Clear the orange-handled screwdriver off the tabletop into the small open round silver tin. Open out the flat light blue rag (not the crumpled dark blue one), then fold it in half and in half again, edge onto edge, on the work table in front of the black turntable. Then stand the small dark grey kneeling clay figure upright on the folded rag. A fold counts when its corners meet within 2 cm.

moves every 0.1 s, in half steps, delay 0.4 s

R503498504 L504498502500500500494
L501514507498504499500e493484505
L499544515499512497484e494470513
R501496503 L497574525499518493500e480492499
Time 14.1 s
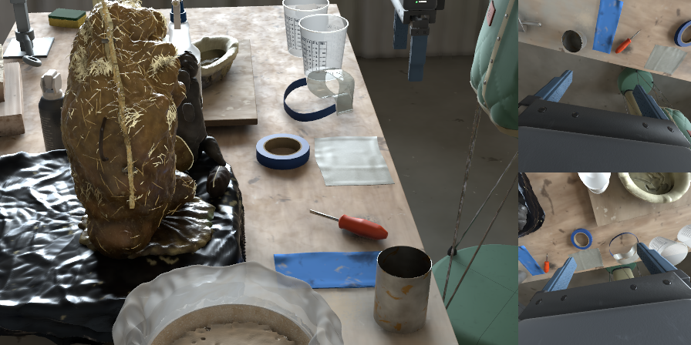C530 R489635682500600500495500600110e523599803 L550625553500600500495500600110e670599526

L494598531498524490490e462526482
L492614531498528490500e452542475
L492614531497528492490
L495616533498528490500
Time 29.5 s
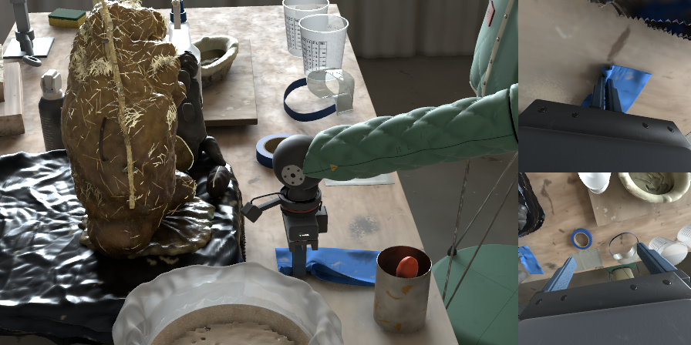C530 R489635682500600500495500600110e523599803 L509718547500600501490499600013e626618520

L517454501499502502508
L534456503499506502500
L551470504500512500500
L558480503500514500504
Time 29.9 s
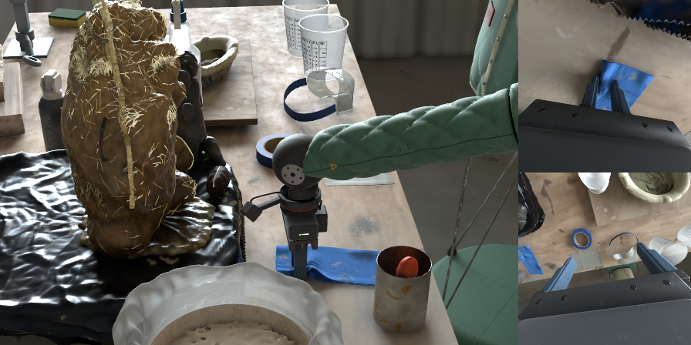C530 R489635682500600500495500600110e523599803 L509716547500600501490499600022e627618520

R502498501 L552488503498510499500e548576483
L544494501499508497500e538604485
L542498500499508497500
L539500501500506500500e527634500
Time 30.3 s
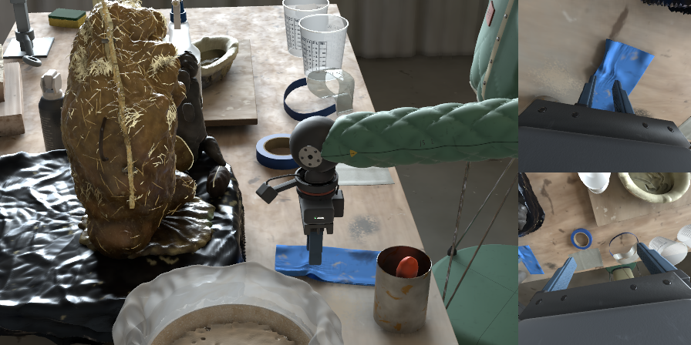C530 R490634682500600500495500600110e523599803 L519710547499600501498499600034e640629516

L539500503500506500500
L545502504498508499500
L556506503498510499500
L567514499498510499500
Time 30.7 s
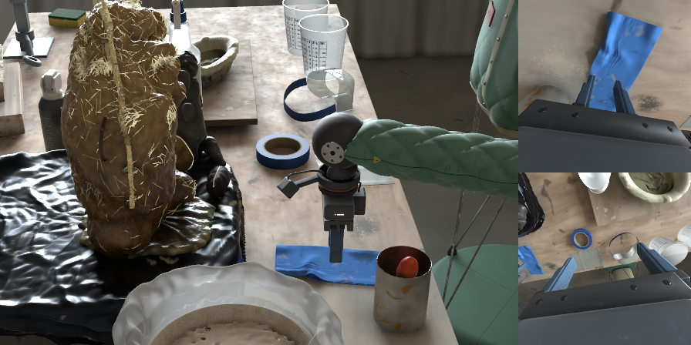C530 R489635682500600500495500600110e523600803 L526709547499600501503499600034e649663514

L553524496498508499500e540550514
L531532499e530498501
L514524502e513480495
R500498504 Le500484496
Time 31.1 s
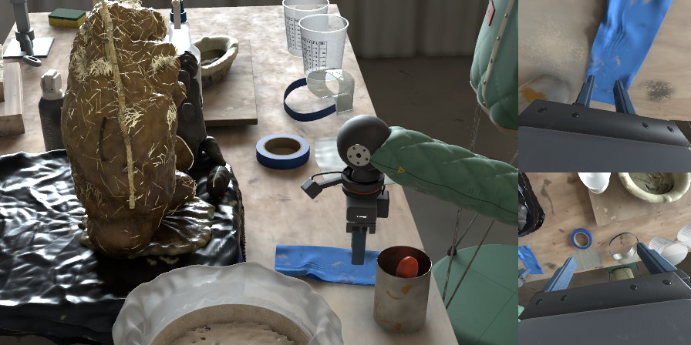C530 R489635682500600500495500600110e523600803 L538712547499600500510500599034e657687519

L502498501
hold
hold
R504496502 L504500502
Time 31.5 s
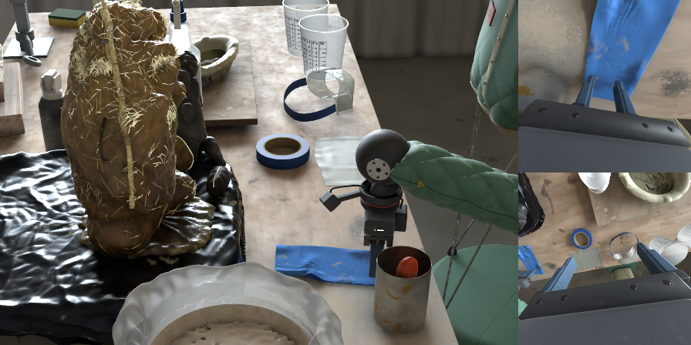C530 R489635682500600500495500600110e523600803 L542717547500600500512500599034e662688519

L504506502
L501508503
L501504503
L504500511500494500500
L506500520500484500500
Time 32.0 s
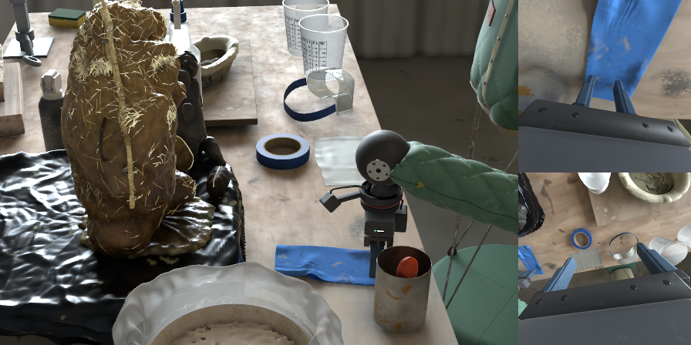C530 R489635682500600500495500600110e523600803 L542718546500600500512500599034e663689520

L507498528500478500500
L508498530502478501500
L507500523502484501500
L504498511
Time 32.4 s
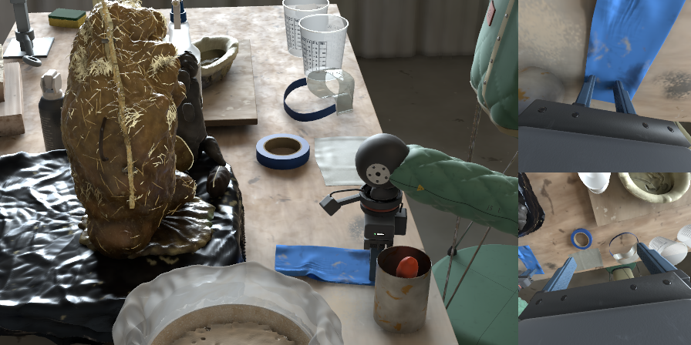C530 R489634682500600500495500600110e523600803 L542719548500600500508500600034e663689520

hold
hold
L508484493500502500500
L512474484500504500500e504482495
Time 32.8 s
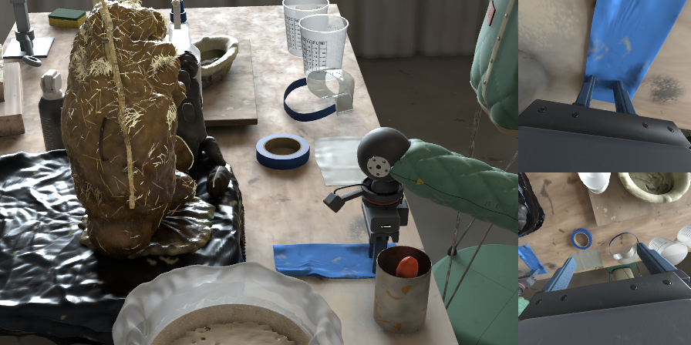C530 R489635682500600500495500600110e522600803 L543719552499600500495500600034e662690520

L517480473503506499500e513476495
L520490467501506498500e516488499
L515496478500504500500e506496501
L505496494e499494497
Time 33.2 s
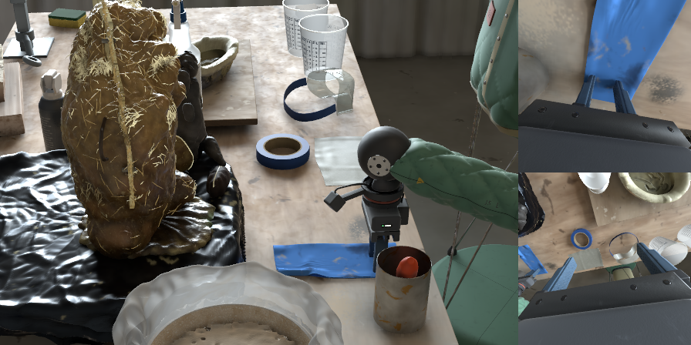C530 R489635682500600500495500600110e523600803 L544717551500600500496500600034e664689520

hold
hold
L501496503
hold
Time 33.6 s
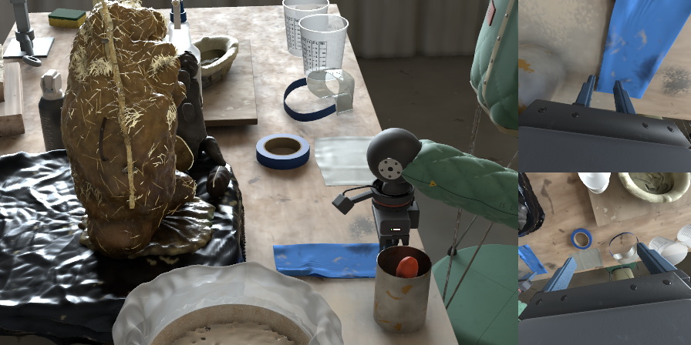C530 R489634682500600500495500600110e523600803 L547716546500600501499499600034e667690520

hold
L501496503
hold
hold
hold
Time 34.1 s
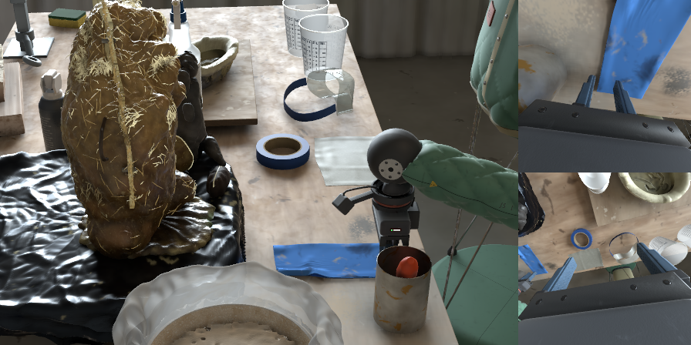C530 R489634682500600500495500600110e523600803 L546716546500600501499499600034e667689520

L501502503
L501510503497498501500
L501510503496496500500
L501506503
hold
L504498502
L504498502
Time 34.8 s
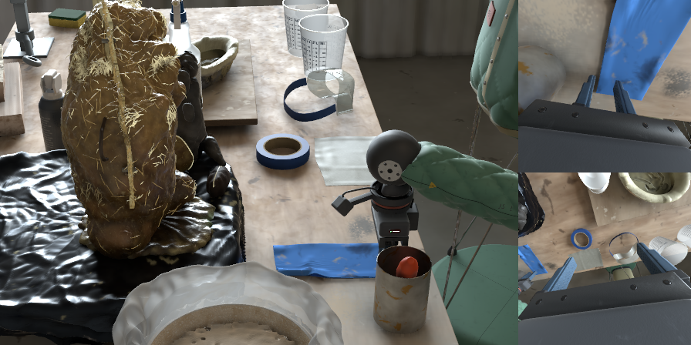C530 R489635682500600500495500600110e523600803 L546718546500600500498500600034e667689520

L502500501
L502498501500500500466
hold
hold
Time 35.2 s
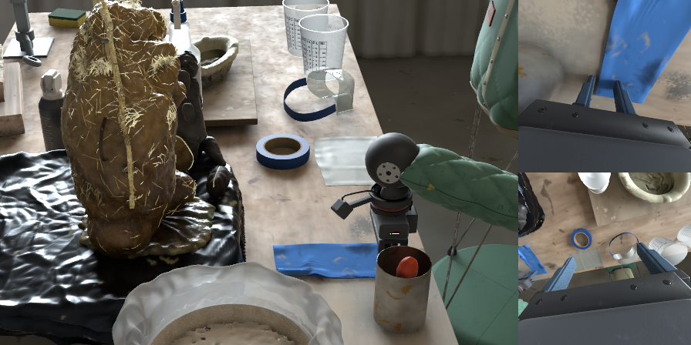C530 R489635682500600500495500600110e523600803 L546719546500600499498501600034e667689520

hold
L501498503
hold
hold
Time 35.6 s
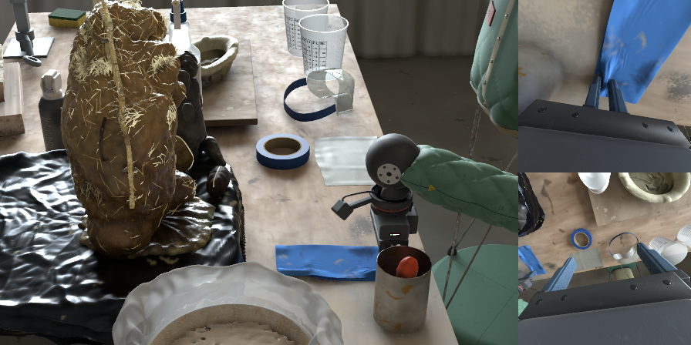C530 R489635682500600500495500600110e523600803 L546719546500600499498501600006e667689520

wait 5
L503472508489498499500
L503448517477496498500
L503438526471494495500
L503436535469494494500
L503440544470494497500
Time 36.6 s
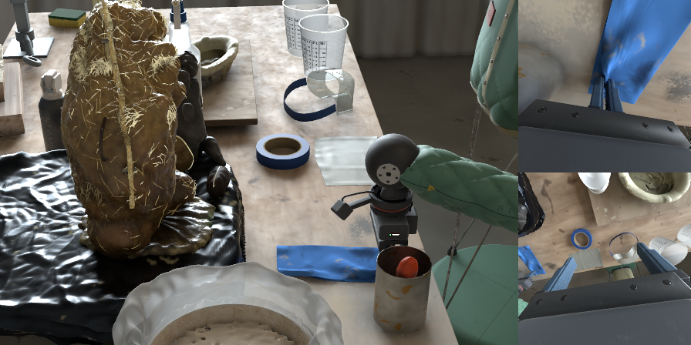C530 R489635682500600500495500600110e523600803 L546718546500600498497502600006e666688520

L505450551471494495500
L506460558469494494500
L504472562471494495500
L505484564470494497500
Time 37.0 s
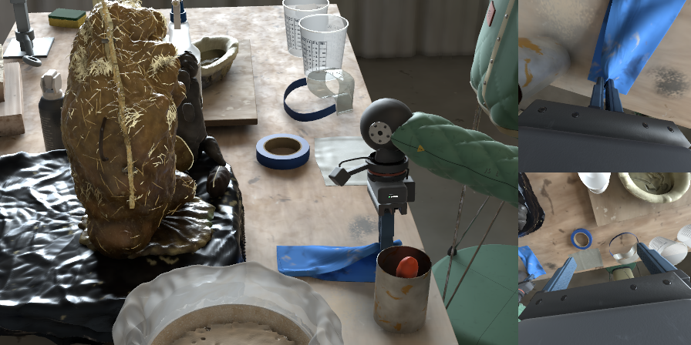C530 R489635682500600500495500600110e523600803 L546705552503597476494524597002e657672516

L505496564473494496500e398354518
L506508563473494496500
L504520557473494496500
L503530550472494498500
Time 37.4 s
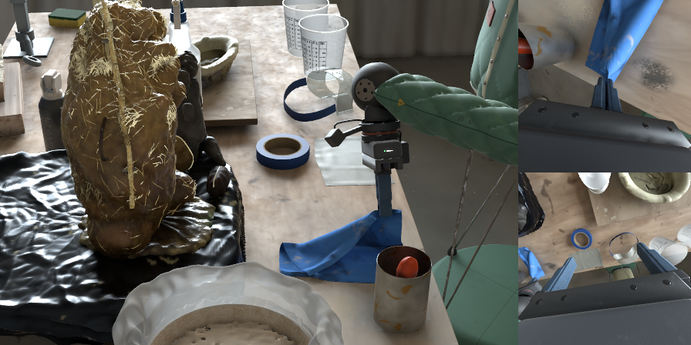C530 R489635682500600500495500600110e523600803 L547698565508589455490546588002e641641515

L504536542473494496500
L505538531478494496500e377448559
L503536521479496497500e386450563
L502532514481496498500e391450570
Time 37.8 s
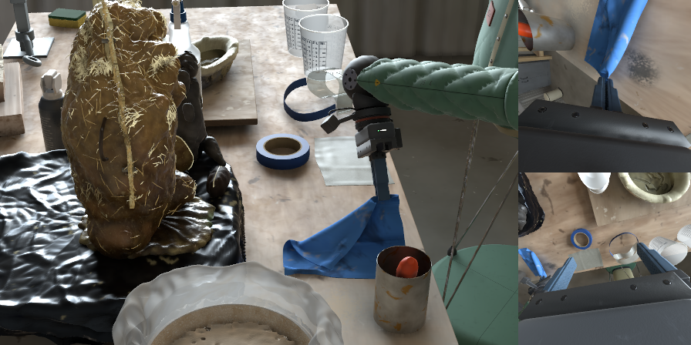C530 R489635682500600500495500600110e523600802 L548702577513577437488564576002e615615524

L503530512483496499500e399454572
L502520510489498499500e428474552
Le466492524
L502498501
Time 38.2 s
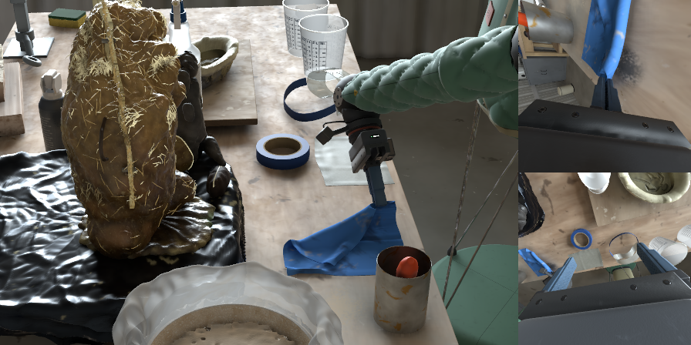C530 R489635682500600500495500600110e523599802 L548711583517564425487577563002e591604537

hold
hold
hold
L501496503500500500515
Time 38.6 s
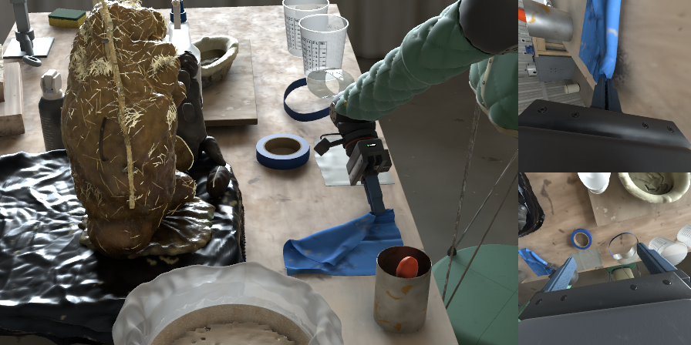C530 R489635682500600500495500600110e523599802 L548715585518559421487581557002e583599544

hold
hold
hold
L500492504500498500504
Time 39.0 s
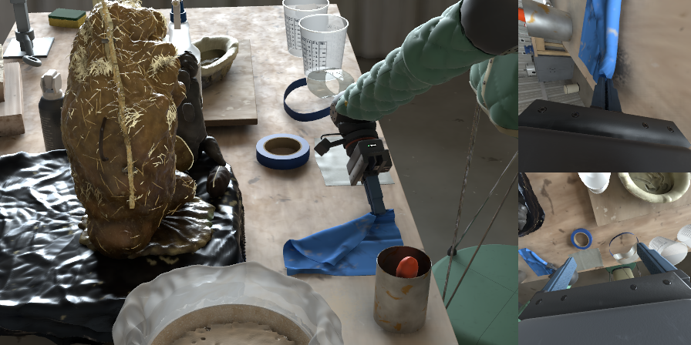C530 R489635682500600500495500600110e523599802 L548715584518559421487581558002e583600544

L494474513504496502500e491470523
L487460509510492507506e515452516
L482456487524480518500e579484465
L479466461537470524506
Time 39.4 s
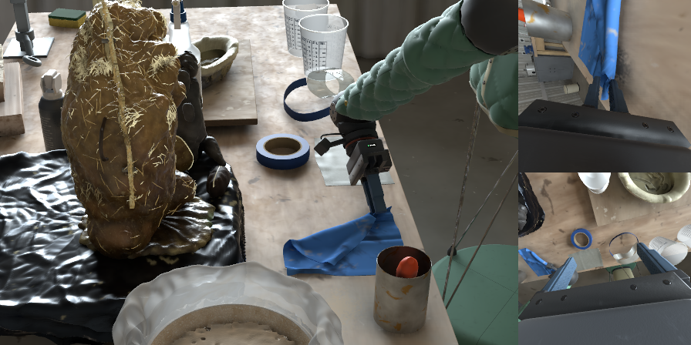C530 R489635682500600500495500600110e523599802 L548715584518559422487581558021e583599544

L475474446544466528500
R504498497 L470478446542468529500
L467488449542468529500
R498498508 L461498448543466530500
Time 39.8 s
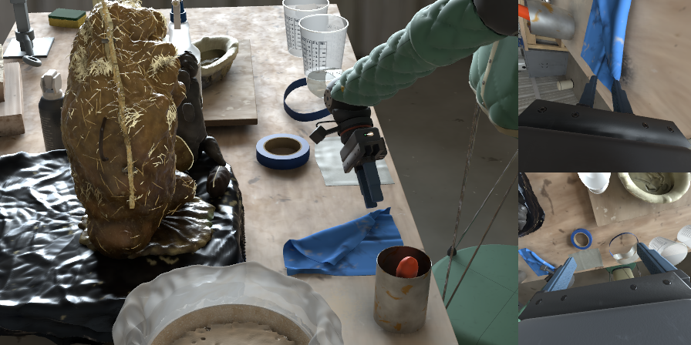C530 R489635682500600500495500600110e523599802 L544708583521571432473571566033e601596536

L458514444543464530500
L455528445543464530500
L464536454537472524500
R502498501 L479536470524482516500
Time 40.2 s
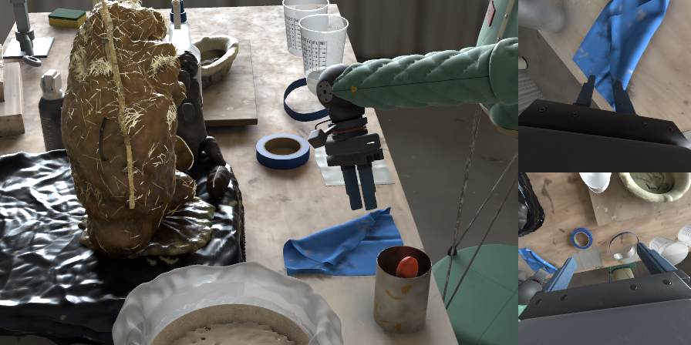C530 R490635681500600500495500600110e523600803 L537705571516593466443537574033e630620519

L489524486511490510500
L496506498
hold
hold
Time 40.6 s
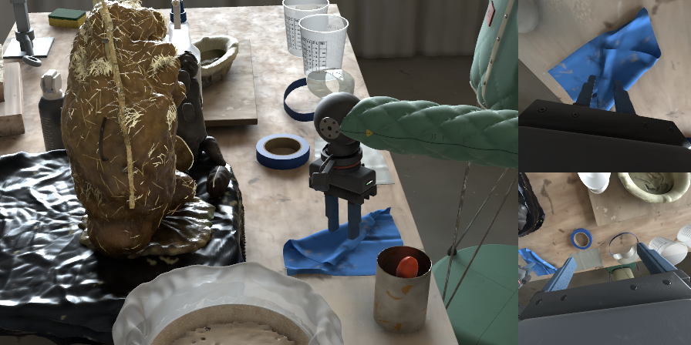C530 R490634682500600500495500600110e523600803 L528712560503600498423503564033e644646514

hold
L504498500
hold
L506496501
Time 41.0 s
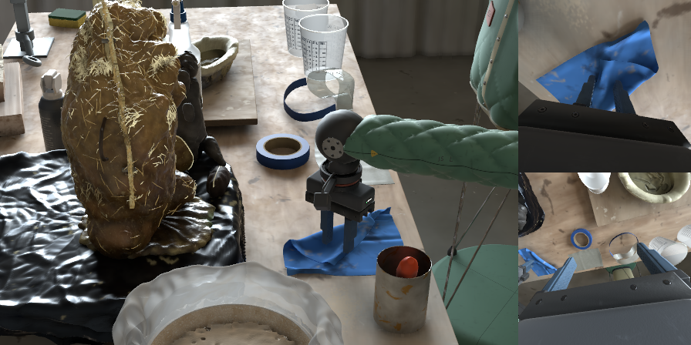C530 R489635682500600500495500600110e523600803 L527714559500600500421500562033e645648514

hold
R504496502
hold
hold
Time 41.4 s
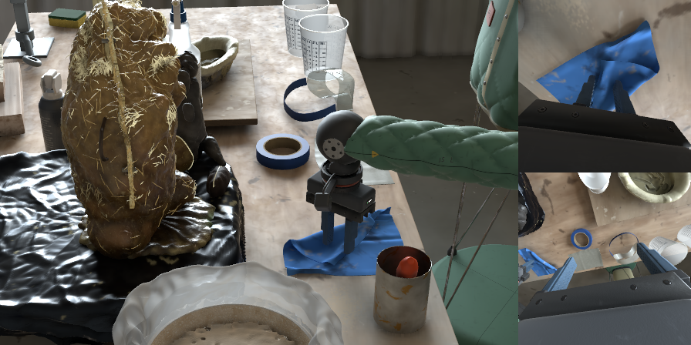C530 R489635682500600500495500600110e523600803 L527714559500600500421500562033e645649514

L503502499
L501514498
L501520498
L500512500
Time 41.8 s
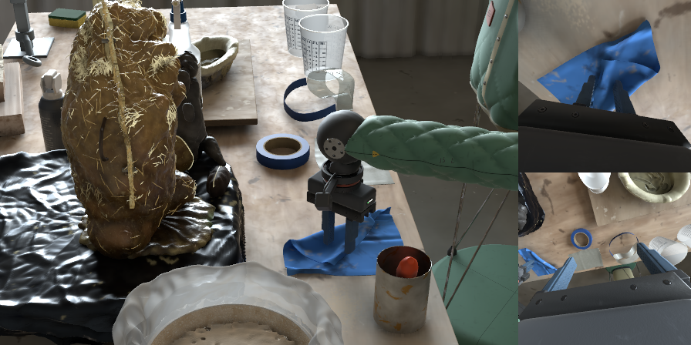C530 R489634682500600500495500600110e523600803 L527714559500600500421500562033e645649514

hold
L504496502
L504498502
hold
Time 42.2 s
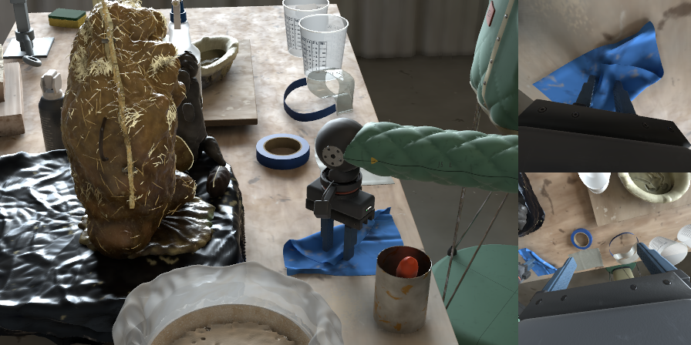C530 R489635682500600500495500600110e523600803 L527718558500600500421500562033e644648514

L504498502500500500467
hold
hold
hold
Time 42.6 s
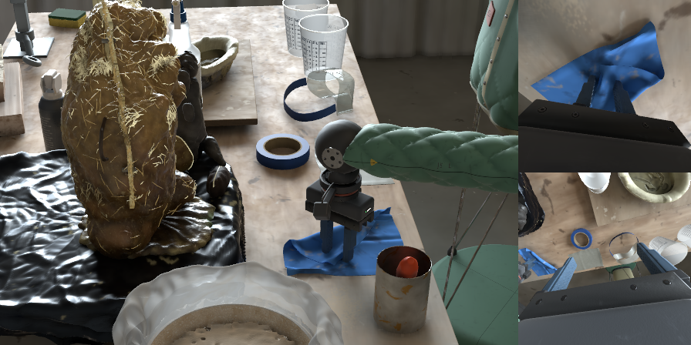C530 R489634682500600500495500600110e523600803 L527719559500600500421500562033e644647514

hold
hold
hold
L504498502
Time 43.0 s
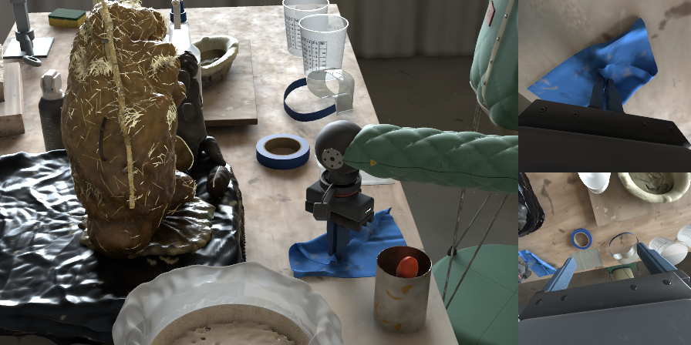C530 R489634682500600500495500600110e523600803 L527719559500600500421500562002e644647514

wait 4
L501474507488508492500
L496450513476516484500
L490436526471520482500
R501498507 L486438533472522480500
L481446540472522480500
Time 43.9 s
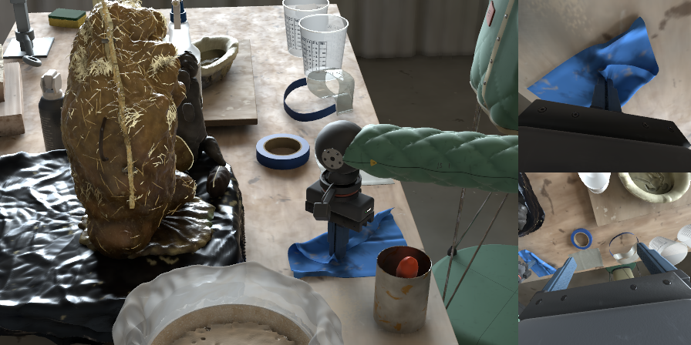C530 R489635682500600500495500600110e523600803 L527719559501600500422501562002e642642515

R504496500 L478456545472522480500
L475468552471522482500e371404576
L473480556469522481500e366424582
R501498503 L472496558470522479500e361438591
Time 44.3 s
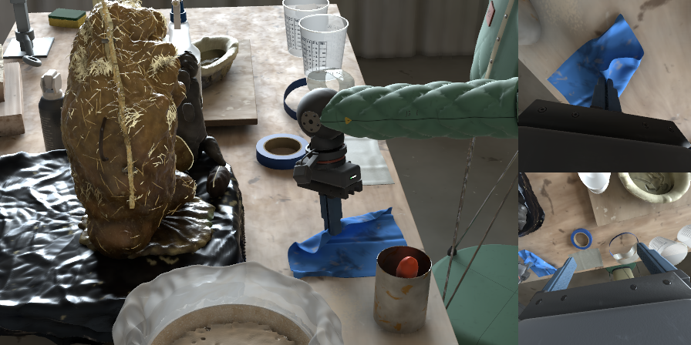C530 R489635682500600500495500600110e523600803 L524706564513597477434525571002e621610524

L472508558470522479500
L476522551471522482500
L480532542473522483500e380510576
L488536530476520484500e402540546
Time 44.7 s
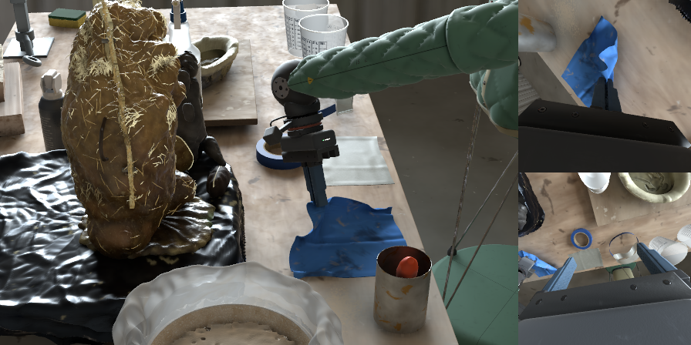C530 R489635682500600500495500600110e523600802 L518701575520586453452550572002e595591541

L494534517480516486500e420536542
L497532512481514489500e429524546
L497526512483512490500
L498514508
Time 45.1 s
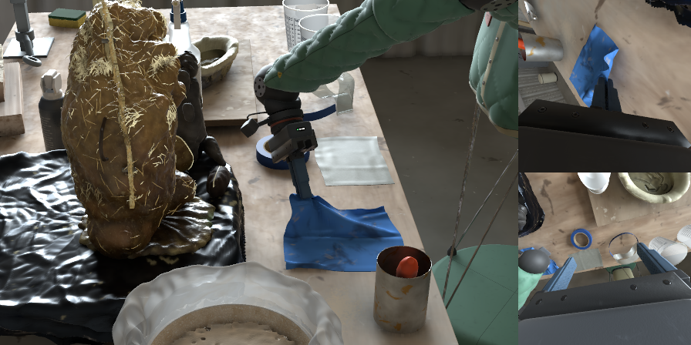C530 R489635682500600500495500600110e522599802 L512707586522571433472571565002e572590557

L501502503496502498500
hold
L502496501500500500500
hold
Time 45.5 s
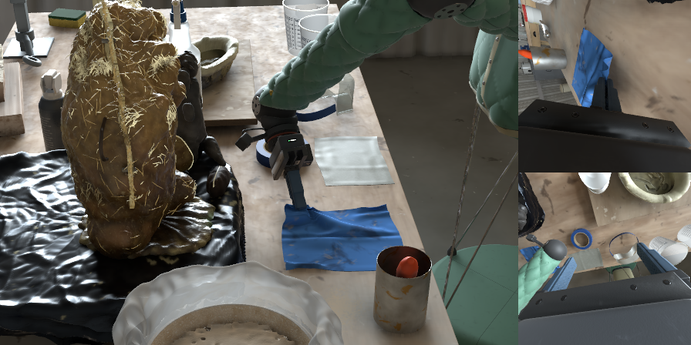C530 R489635682500600500495500600110e523599802 L511715588521559422484581557002e562593565

hold
hold
L501494503
hold
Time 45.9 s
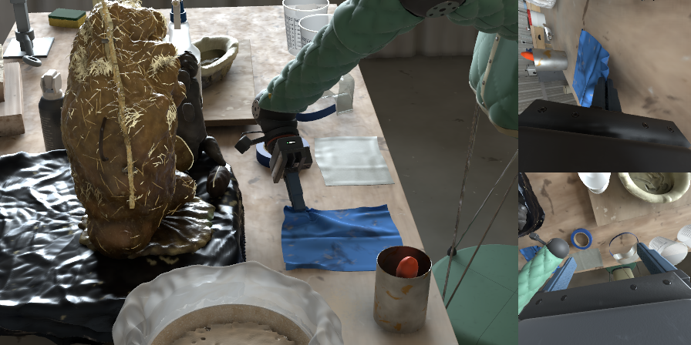C530 R489634682500600500495500600110e523599802 L511715588521559422485581557002e561593565

hold
hold
L502496501500500500515
hold
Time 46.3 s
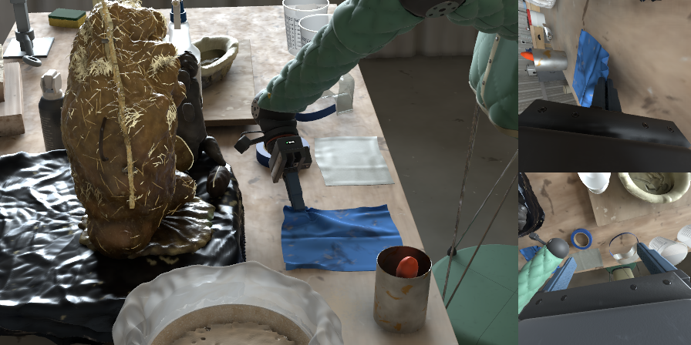C530 R489635682500600500495500600110e523600802 L511715588521559422485581557002e561593565

hold
hold
hold
hold
L501488507502500501505
